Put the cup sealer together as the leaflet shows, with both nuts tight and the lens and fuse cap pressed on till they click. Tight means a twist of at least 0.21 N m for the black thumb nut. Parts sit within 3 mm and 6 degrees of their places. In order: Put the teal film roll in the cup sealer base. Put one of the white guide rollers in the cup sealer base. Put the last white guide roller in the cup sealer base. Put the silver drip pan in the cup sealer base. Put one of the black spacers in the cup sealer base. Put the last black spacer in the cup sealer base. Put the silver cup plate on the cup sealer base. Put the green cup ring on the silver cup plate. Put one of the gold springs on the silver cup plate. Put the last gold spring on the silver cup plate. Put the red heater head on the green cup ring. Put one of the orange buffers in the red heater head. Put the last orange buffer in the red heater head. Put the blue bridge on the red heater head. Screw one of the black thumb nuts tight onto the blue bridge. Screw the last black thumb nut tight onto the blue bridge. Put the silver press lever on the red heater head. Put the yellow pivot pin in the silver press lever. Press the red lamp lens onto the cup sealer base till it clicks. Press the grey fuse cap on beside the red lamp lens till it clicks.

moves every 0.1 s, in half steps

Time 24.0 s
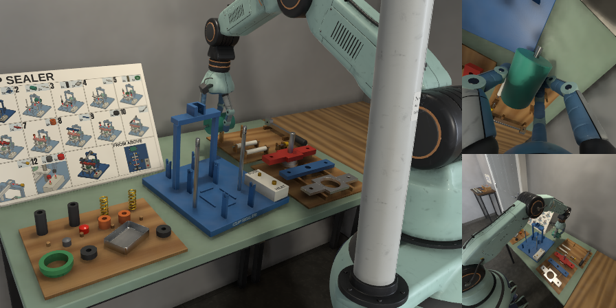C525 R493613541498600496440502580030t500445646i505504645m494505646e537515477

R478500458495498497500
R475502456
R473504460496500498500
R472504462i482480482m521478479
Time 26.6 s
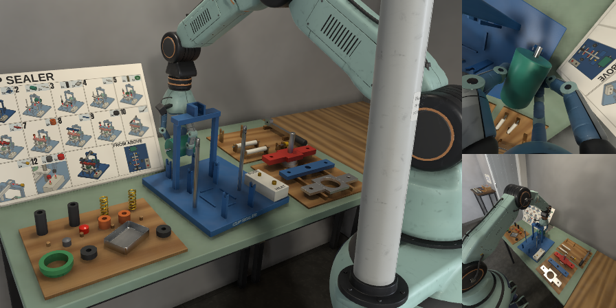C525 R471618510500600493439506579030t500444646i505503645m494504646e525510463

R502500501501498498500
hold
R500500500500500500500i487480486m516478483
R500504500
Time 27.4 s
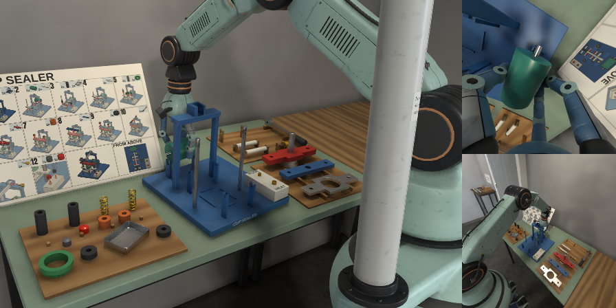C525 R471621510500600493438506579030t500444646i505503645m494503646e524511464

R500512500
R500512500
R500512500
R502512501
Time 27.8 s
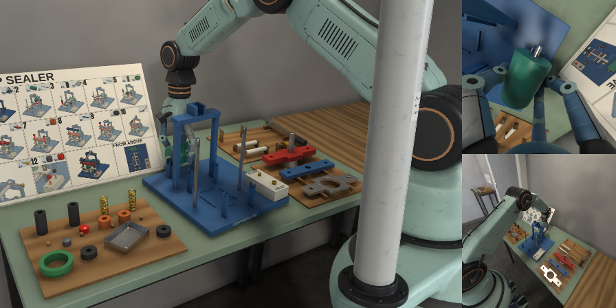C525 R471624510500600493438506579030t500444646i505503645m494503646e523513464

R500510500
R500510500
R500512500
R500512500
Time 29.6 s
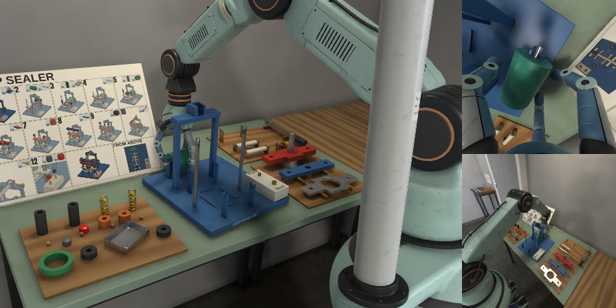C525 R471628510500600493438506579089t500422646i534520647m466520648e523516465

Rt500498500
Rt500505500
Rt500508500m498501500
Rt500509500
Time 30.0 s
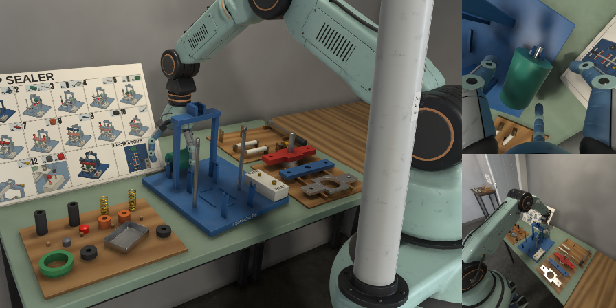C525 R471628510500600493438506579119t500424646i554531647m446532647e523516465

Rt500509500
Rt500509500
R500494500t500508500
R500484500t500505500
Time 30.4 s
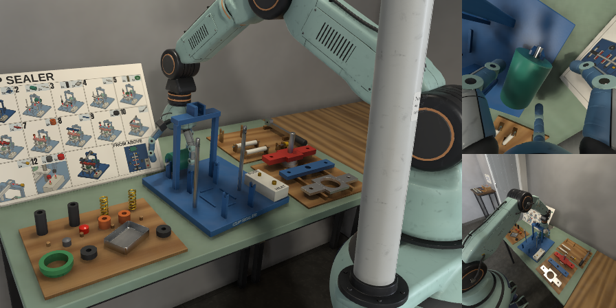C525 R471628510500600493438506579111t500435647i554532647m446531647e523515465

R500474500
R499462502
R499454506
R502450514
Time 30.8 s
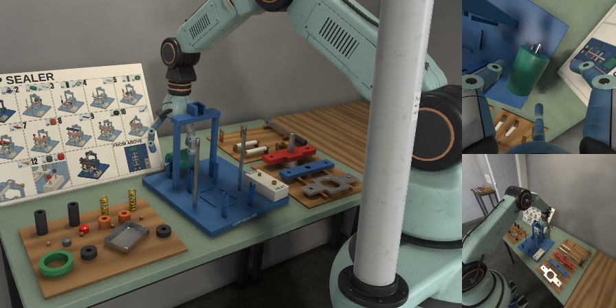C525 R471620510500600493438505579110t500437647i554532647m446531647e524511464

R507458526
R517472537
R528484543
R534490539
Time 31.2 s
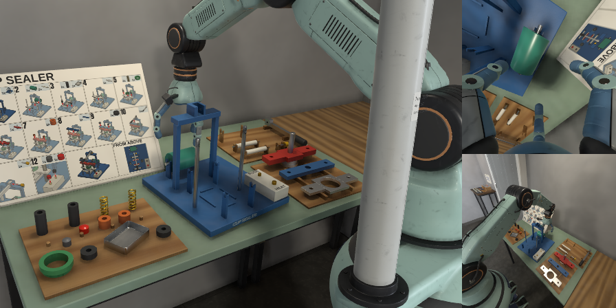C525 R475613518500600493438506579110t500437647i554532647m446531647e527510466

R540494537
R542496536
R541496538
R541494538502496501500
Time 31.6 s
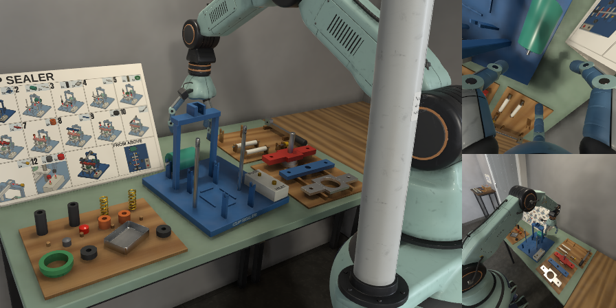C525 R483612526500600493438506578110t500437647i554532647m446531647e532510470

R543496539504492502500
R544500537504488500500
R545502535506482501500
R545502531508476502500
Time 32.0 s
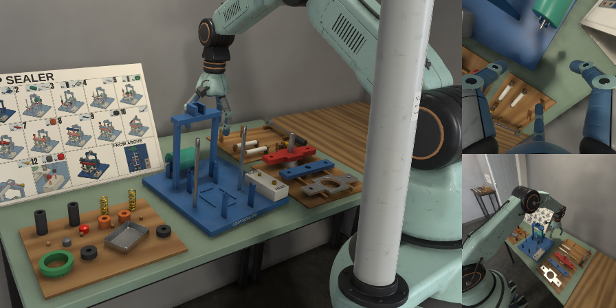C525 R493612534500600496431503573110t500437647i554532647m446531647e536509473

R543502526508472502500
R540504524508470502500
R537506520508470502500
R535504519510472503500
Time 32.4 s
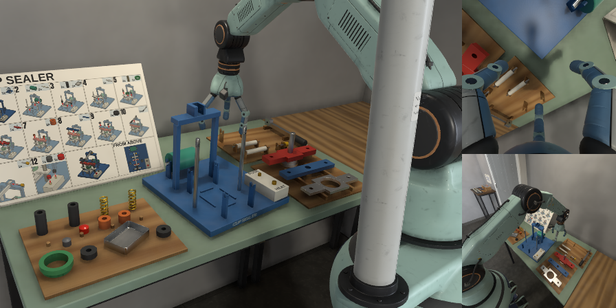C525 R502613539498600502417497556110t500437647i554532647m446531647e541506474

R533504519510472503500
R533506519508472502500
R535508519508472502500
R537508520510470503500
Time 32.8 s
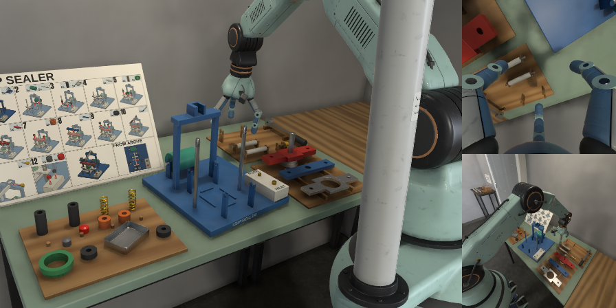C525 R509614544495600507407493536110t500437647i554532647m446531647e545504474

R536510522508470502500
R533512523508472502500
R531518524508472502500
R528520525509472500500
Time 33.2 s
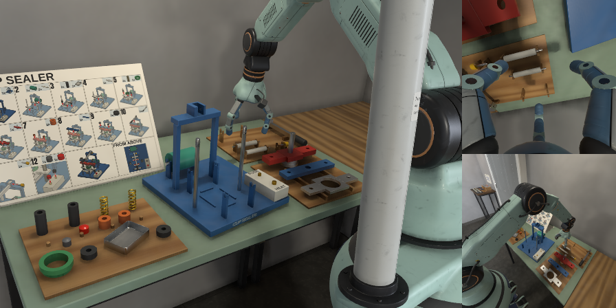C525 R516617549491599512402489514110t500437647i554532647m446531647e549504476

R524522523507474499500
R521522521505478498500
R516518517505484498500
R510512512504488500500
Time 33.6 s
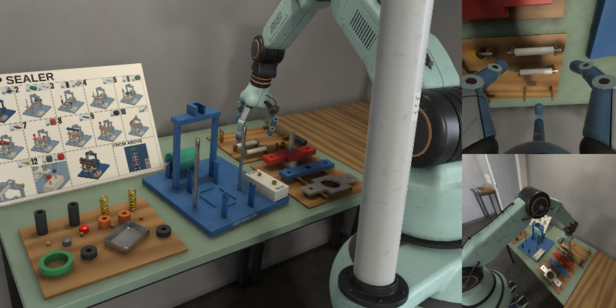C525 R521621554490598515401490497110t500437647i554532647m446531647e551507479

R505510507503492499500
hold
hold
hold
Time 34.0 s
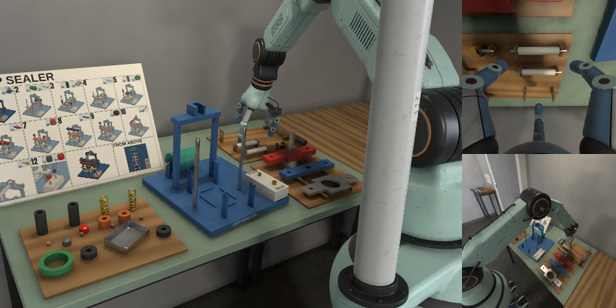C525 R521623555490598516401491493110t500437647i554532647m446531647e552508480

R499506502t500505500i495497500m504497500
R499514502t500511500i489494500m510494500
R498522504
R497528505t500508500i489494500m510495500
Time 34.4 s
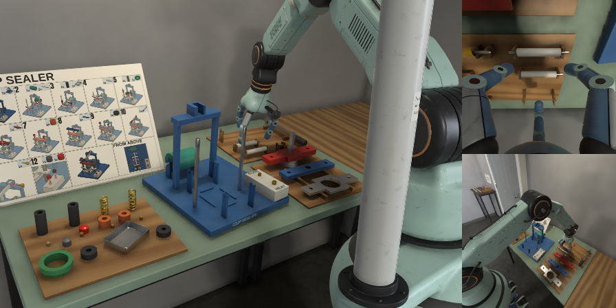C525 R521626555490598516401491493089t500447647i545526647m454526647e551510481

R496532505t500505500i490494500m510494500
R496532505t500504500i490494500m510494500
R498530504t500505500i490494500m510494500
R498524504t500511500i495497500m509495500
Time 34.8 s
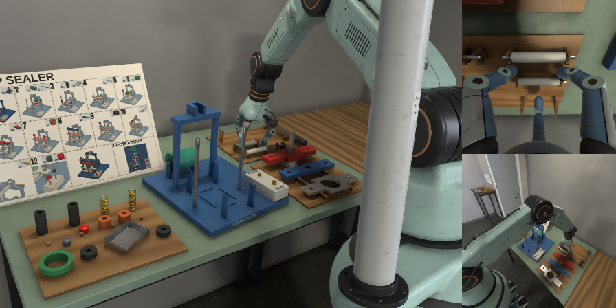C525 R521633556490598516401491493068t500453647i534520647m465520647e550515484

R498518504t500512500i496497500m505497500
R498512504t500511500i496498500m504498500
R499506502t500502499i493496498m507496498
Rt500503500i498499500m502499500
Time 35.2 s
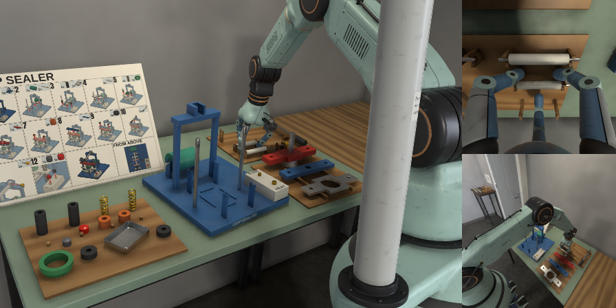C525 R520635557490598516401491493052t500463646i528517646m472516646e550517485

Rt500505499i495497499m506497498
Rt500503501i501501501m498501501
Rt500506501i497498501m504498501
Rt500505501i497498501m503498501
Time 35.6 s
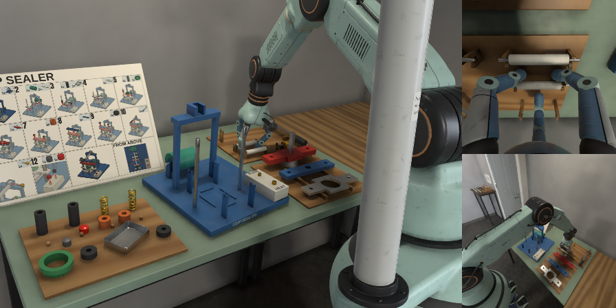C525 R520635557490598516401491493046t500469647i527516647m474515647e550517485

Rt500506501i497498501m503498501
Rt500508500i496497501m504498501
Rt500507499i495497500m504498501
Ri495497499
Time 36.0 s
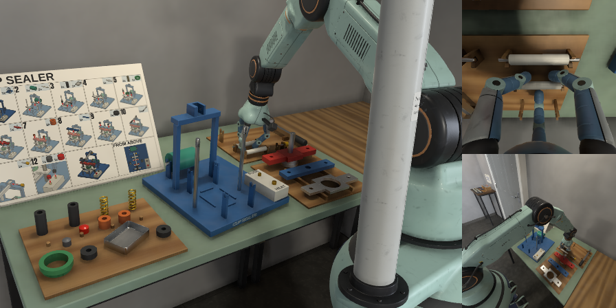C525 R520635557490598516401491493033t500477647i522513647m478513648e550517485

Ri495497499m504498501
Rt500501500m504498501
Ri498499500
Rm504498500
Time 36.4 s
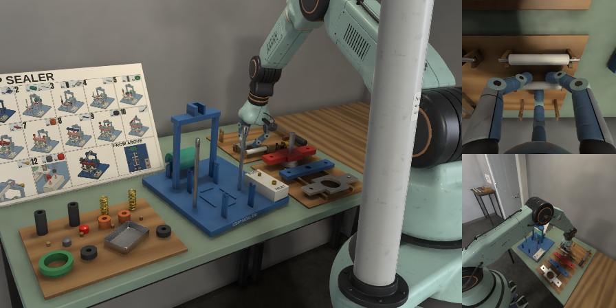C525 R520635557490598516401491493026t500479647i518510647m482511649e550517485

Rm504497500
Rm505497499
Rm505497499
Rm506497499
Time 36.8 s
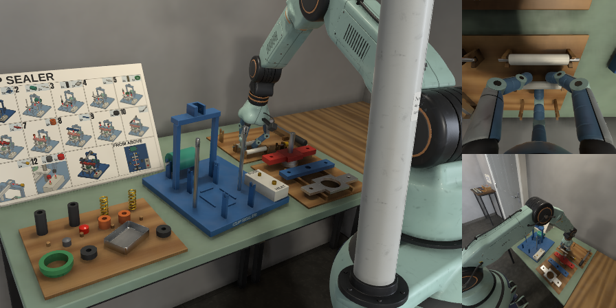C525 R520635557490598516401491493024t500479647i519510647m486508649e550517485

R500498500m506497499
R500494500t500501500m505497498
R500490500i499500499
R502488501t500502500i498501499
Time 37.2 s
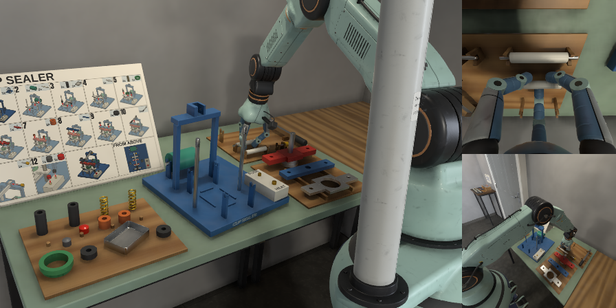C525 R520634557490598516401491493023t500479647i519510647m487508649e550517484

R502486501
R500484500t500502499i497501499
R498482499
R498482499
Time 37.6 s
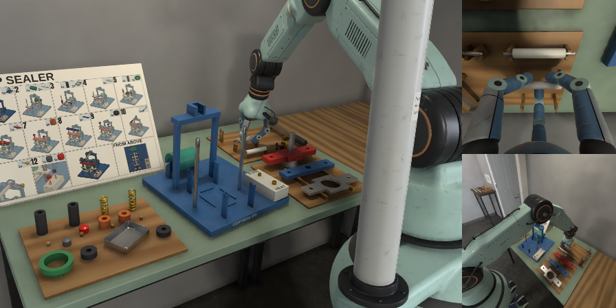C525 R520630557490598516401491493022t500479647i518511646m486508649e550515483

R500486500
R500488500
R500490500
R500494500
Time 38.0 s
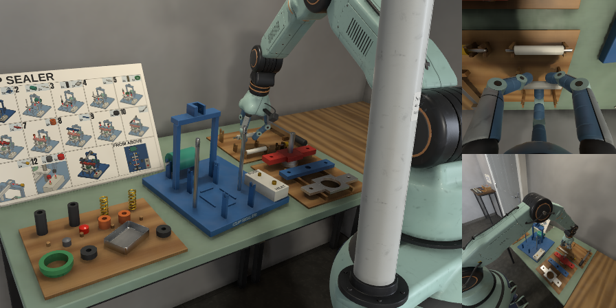C525 R520628557490598516401491493022t500479647i518511646m486508649e550513483

R500498500
hold
hold
R502490496
R505476494
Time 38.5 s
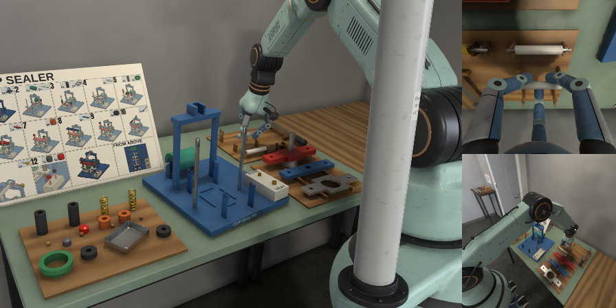C525 R520626556490598516401491493022t500479647i518511646m486508649e551512482

R507462490
R509452487
R511446483497498501500
R511438478
